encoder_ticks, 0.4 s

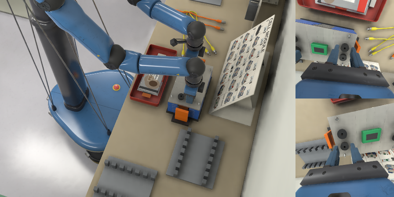R joints -5 27 75 0 -102 6, 591 -168 142, 0 1 -100, 1 100 1, 37. L joints -25 27 74 0 -101 24, 551 0 143, 0 0 -100, 1 100 0, 37. Torso joints 802. Base. Camera 704 -1035 1677, -16 46 -87, 95 31 -2
1989,2350,2901,2051,893,2115,37,1768,2359,2888,2048,898,2320,37,802,0,0,2048

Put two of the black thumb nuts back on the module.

1988,2346,2879,2051,919,2115,37,1768,2358,2859,2048,928,2320,37,802,0,0,2048
